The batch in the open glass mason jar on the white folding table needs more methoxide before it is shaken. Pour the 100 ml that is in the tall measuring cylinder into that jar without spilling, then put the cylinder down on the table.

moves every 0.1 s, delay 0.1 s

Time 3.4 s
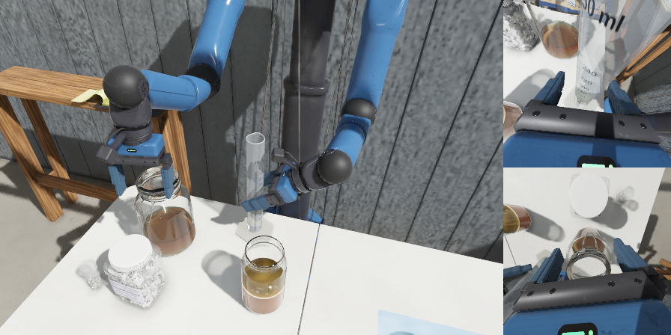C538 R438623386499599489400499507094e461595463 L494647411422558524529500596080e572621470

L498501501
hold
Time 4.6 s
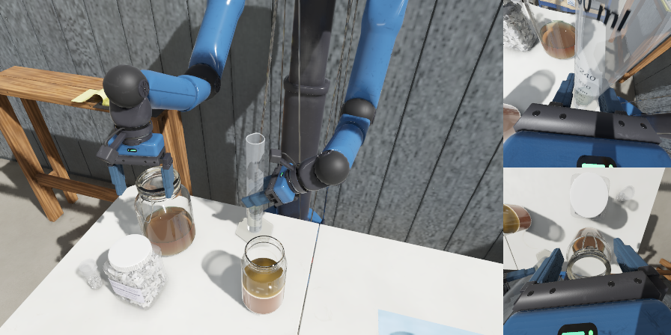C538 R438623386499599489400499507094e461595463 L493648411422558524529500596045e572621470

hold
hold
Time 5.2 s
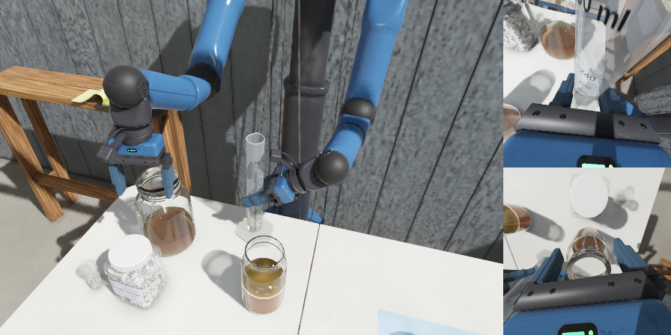C538 R438623386499599489400499507094e461595463 L493648411422558524529500596045e572621470

L500474500
L500474500
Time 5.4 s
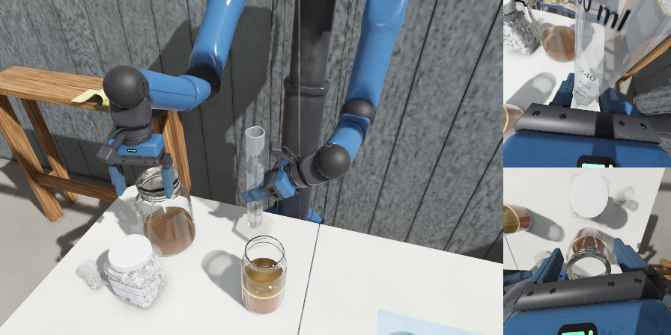C538 R438624386499599489400499507094e461595463 L493643411422558523529500596045e571621470

L500483500
hold
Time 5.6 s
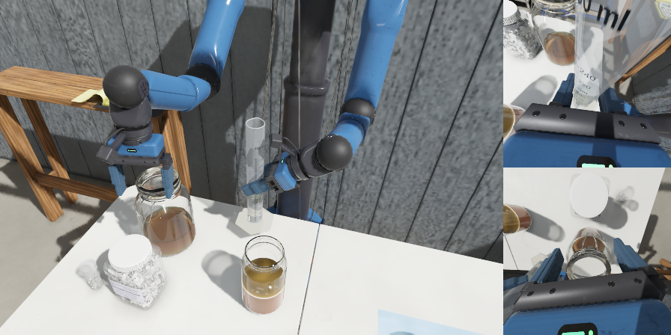C538 R438623386499599489400499507094e461595463 L493637411422558523529500596045e571621469

hold
L501499500
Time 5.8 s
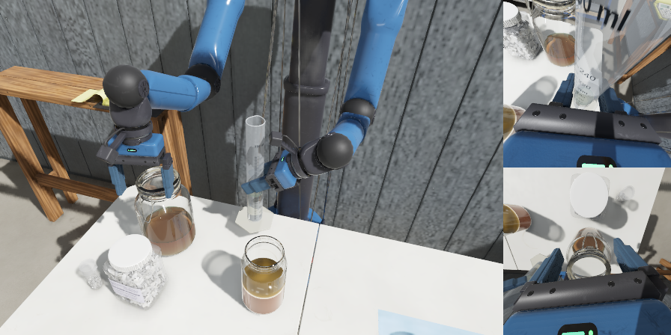C538 R438623386499599489400499507094e461595463 L493637411422558524529500596045e571620468

L502499500499499500500
L506500496497496500500
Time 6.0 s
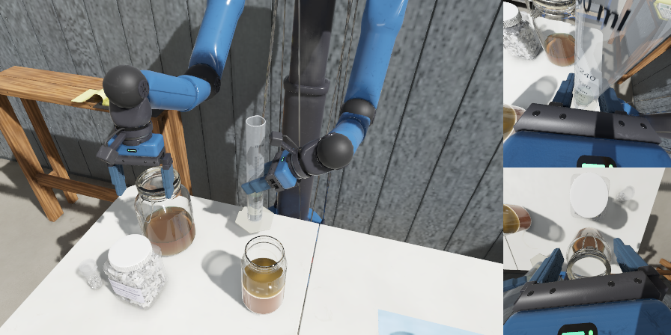C538 R438624386499599489400499507094e461595463 L493637411422558523529500596045e571620468

L512500490494493500500
L517501486491490500500
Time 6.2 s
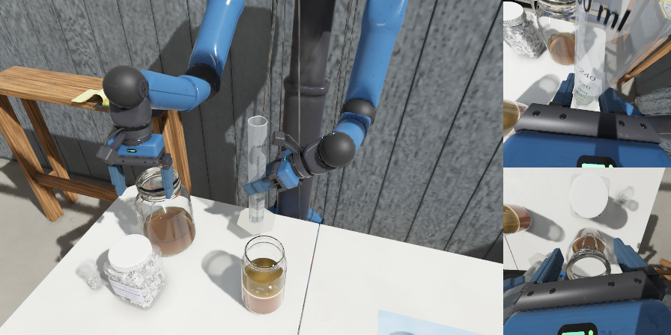C538 R438624386499599489400499507094e461595463 L495637410421558518525503597045e572621470

L520501484489488499500
L521501481489486498500
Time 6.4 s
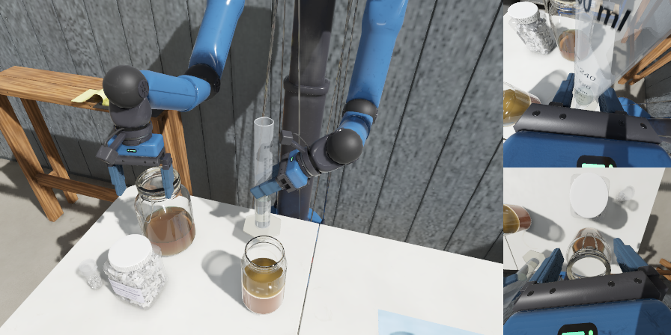C538 R438624386499599489400499507094e461595463 L499638406420560507517510598045e574622473

L520501480489486498500
L519501480489487498500
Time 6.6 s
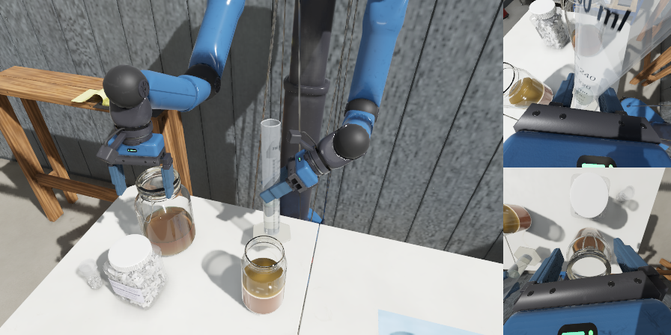C538 R439623386499599489400499507094e461595463 L503638402421561494506518598045e576624477

R500500500 L518501479489487497500
L518501478489487496500
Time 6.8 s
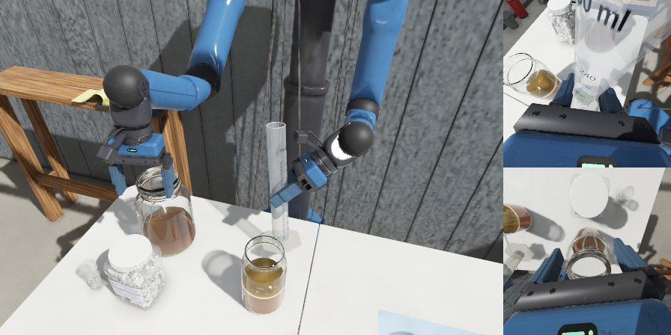C538 R438623386499599489400499507094e461595463 L508638397424562481497527596045e578625480

L518500478489487495500
L518500477489486495500
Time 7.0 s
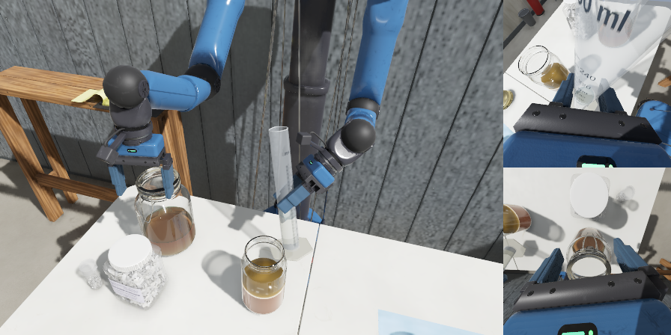C538 R438624386499599489400499507094e461595463 L512638392428562468489535593045e579625483

L518500476489486494500
L517501477489487493500
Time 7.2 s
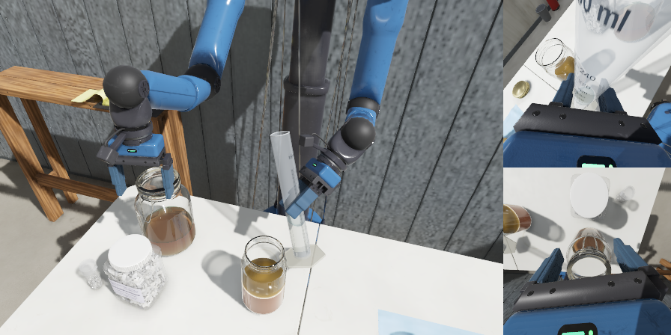C538 R439624386499599489400499507094e461595463 L516639387435562456481543588045e580626485

L517501476489487493500
L517501475490487493500
